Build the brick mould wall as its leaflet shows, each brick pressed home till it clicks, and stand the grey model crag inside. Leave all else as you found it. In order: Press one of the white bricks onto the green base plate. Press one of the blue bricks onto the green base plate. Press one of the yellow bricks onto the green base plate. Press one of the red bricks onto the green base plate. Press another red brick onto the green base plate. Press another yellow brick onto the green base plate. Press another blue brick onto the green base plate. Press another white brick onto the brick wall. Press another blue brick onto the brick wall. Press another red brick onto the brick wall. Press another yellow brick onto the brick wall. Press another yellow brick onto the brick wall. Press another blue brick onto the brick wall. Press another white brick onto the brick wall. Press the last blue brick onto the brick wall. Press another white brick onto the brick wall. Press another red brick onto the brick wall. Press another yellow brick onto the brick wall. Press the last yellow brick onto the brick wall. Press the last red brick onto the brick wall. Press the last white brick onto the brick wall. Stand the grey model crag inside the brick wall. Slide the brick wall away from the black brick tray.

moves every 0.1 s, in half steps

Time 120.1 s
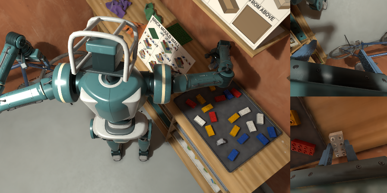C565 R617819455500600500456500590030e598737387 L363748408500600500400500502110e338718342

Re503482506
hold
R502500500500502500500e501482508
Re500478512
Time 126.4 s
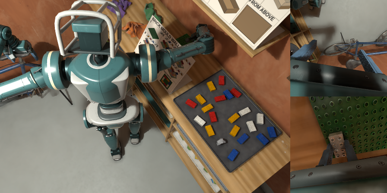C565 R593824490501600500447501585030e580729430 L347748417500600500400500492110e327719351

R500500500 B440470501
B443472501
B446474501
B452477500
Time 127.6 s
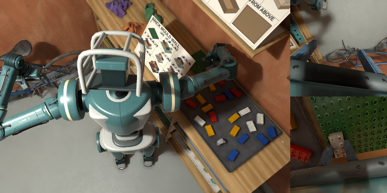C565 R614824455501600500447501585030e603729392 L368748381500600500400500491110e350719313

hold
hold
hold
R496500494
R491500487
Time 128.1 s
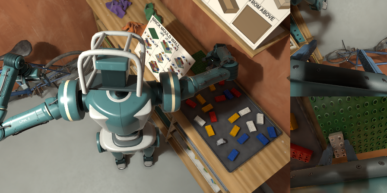C565 R613824454501600500447501585030e603729392 L368748381500600500400500491110e350719313

R491500487
R493502490
hold
R500502498498500500515
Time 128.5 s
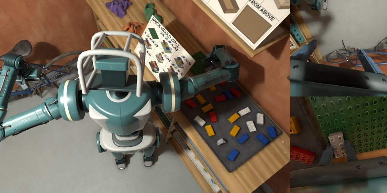C565 R612824453501600500447501585030e604729390 L368748381500600500400500491110e350719313

hold
hold
hold
R500496500
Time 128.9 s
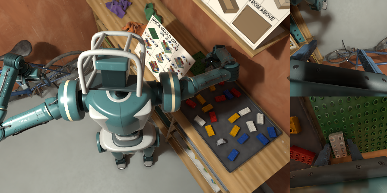C565 R612825453501600499447501585045e604729390 L368748381500600500400500491110e350719313

R500478500
R500458500
R498436500
R498428500
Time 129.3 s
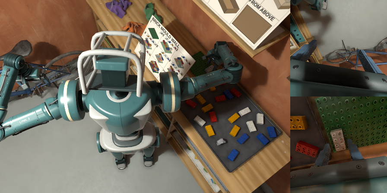C565 R612814453501600499447501585045e605726386 L368748381500600500400500491110e350719313

R500452500
R500484500
hold
hold
R500500500
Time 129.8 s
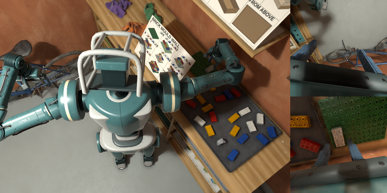C565 R612810452501600499447501585045e606725384 L368748381500600500400500491110e350719313

L500502500
L500506500
Re502506496 L500510500e500512500
Re502512494 L500514500e498518502
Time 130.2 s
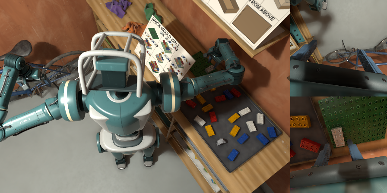C565 R612810452501600499447501585045e606725384 L368750381500600500400500491110e350719312

R500498500e503516492 L500518500e498522502
Re503518492 L500522500e500522500
Re503522490 L500526500e500526500
Re503526490 L500528500e500530500
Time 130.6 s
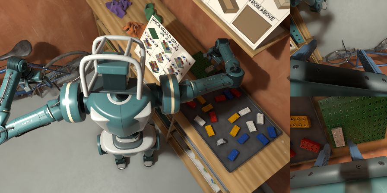C565 R612810452501600499447501585045e607729382 L368755381500600500400500491110e350724313

R500498502e503528490 L500530500e500532500
Re503530490 L500534500e500536500
Re503532490 L500538500e500538500
Re503536490 L500540500e500542500
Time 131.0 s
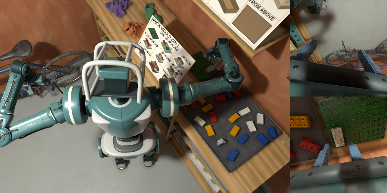C565 R612810453501600499447501585045e608736380 L368763381500600500400500491110e350732313

Re503538490 L500542500e500544500
R500500500e501538492 L500542500e500544500
Re502540494 L500544500e500546500
Re502542494 L500546500e500546500
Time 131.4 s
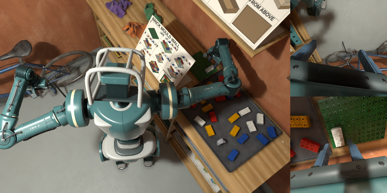C565 R612810452501600499447501585045e608744378 L368772381500600500400500491110e350741313

Re502542496 L500546500e500546500
Re502542496 L500546500e500546500
R500500502e500542498 L500546500e500546500
Re500542500 L500546500e500548500
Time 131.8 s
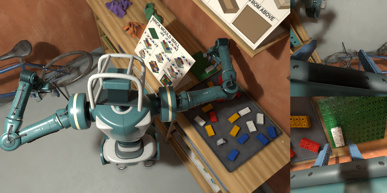C565 R612810453501600499447501585045e608753377 L368782381500600500400500491110e350751313

Re500540500 L500544500e500546500
Re500538500 L500542500e500544500
R500502500e500536502 L500542500e500542500
R500502502500498502500e500534502 L500540500e500540500
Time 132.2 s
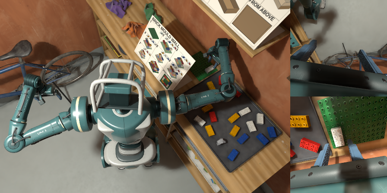C565 R613810453501600499447501585045e608761378 L368791381500600500400500491110e350761313

Re498532504 L500536500e500536500
R500502500500500500500e498530504 L500534500e500534500
Re498526504 L500530500e500530500
Re498522504 L500526500e500526500
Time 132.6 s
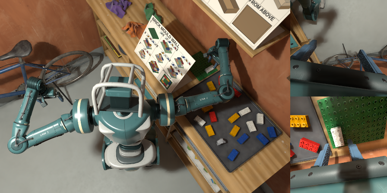C565 R613810453501600500447501585045e608768378 L368798381500600500400500491110e350768313

Re498520504 L500524500e500524500
L500520500e500520498
L500516500e500516500
L500512500e500512500
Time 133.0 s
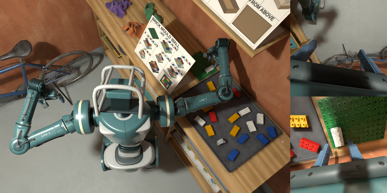C565 R612810452501600500447501585045e608771379 L368802381500600500400500491110e350772313

R500502500 L500508500
hold
hold
B497498496
B488492483
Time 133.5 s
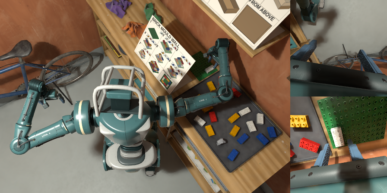C565 R613810452501600500447501585045e608772378 L368802381500600500400500491110e350773313

B476484466
B465477453
B460474446
R500500500 B461475447
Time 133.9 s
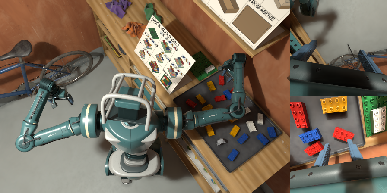C565 R635810422501600499458501591045e621772350 L383802382500600500400500504110e357773316

B467478454
B478485470
B490493486
hold
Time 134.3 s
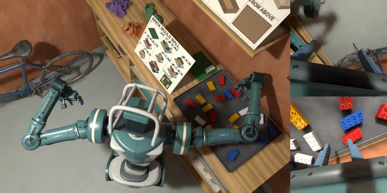C565 R650810396500600500467500595045e629772325 L396802381500600500401500514110e363773318

hold
hold
hold
hold
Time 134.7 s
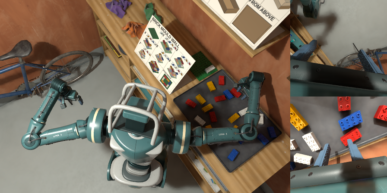C565 R650810397501600499467501594045e629772326 L395802381500600500401500514110e363773319

hold
R517500474500488500500
R536500447500474500500
R548498431500466500500
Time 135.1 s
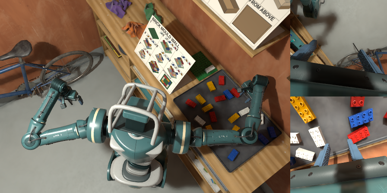C565 R655810390500600499456501590045e629773322 L395802381500600500401500514110e363773319

R550498431500464500500
R550500429500464500500
R551500426499462498500
R551498426499462498500
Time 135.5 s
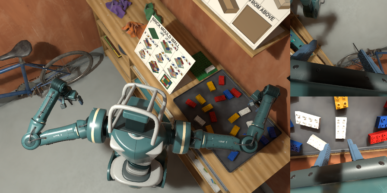C565 R665810374501600500433500574045e628776313 L395802381500600500401500514110e363773318

R551498426500464500500
R551500426500464500500
R551500426499464498500
R553500426499462498500
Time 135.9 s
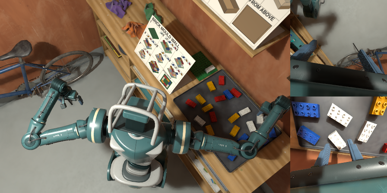C565 R676810358500600500416500554045e627778307 L395803381500600500401500514110e363773318

R553498426499462498500
R551500426498462499500e496508493
R550504429498466499500
R541512442499474498500
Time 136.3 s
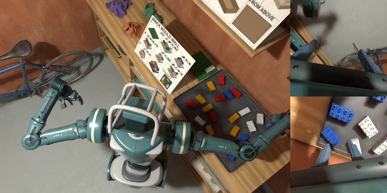C565 R687810343499600500405499531045e627780305 L395803381500600500401500514110e363773318

R531518457499484498500
R516514478498492499500
R507504494
hold
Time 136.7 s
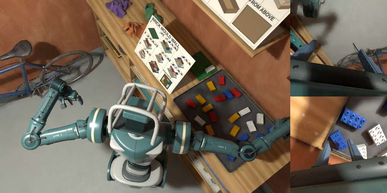C565 R690813339500600500403500526045e626779305 L395803381500600500401500514110e363773318

R500500500
hold
hold
hold
R499500502
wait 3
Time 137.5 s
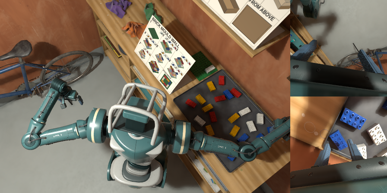C565 R690813339500600499403500526045e626779305 L395803381500600500401500514110e363773318

R501508504500486500500
R504514507500474500500
R505518509500468500500
R503518510502468499500
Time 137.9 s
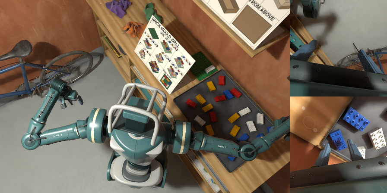C565 R690815341500600499401500510045e627779305 L395803381500600500401500514110e363773318

R502520506502474499500
R501522502500480500500
R501530502500488500500
R501536502
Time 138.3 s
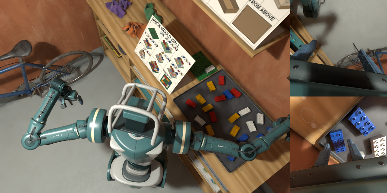C565 R690820342500600500400500495045e626779304 L395803381500600500401500514110e363773318

R500530500
R500516500
R499506498
R500502500
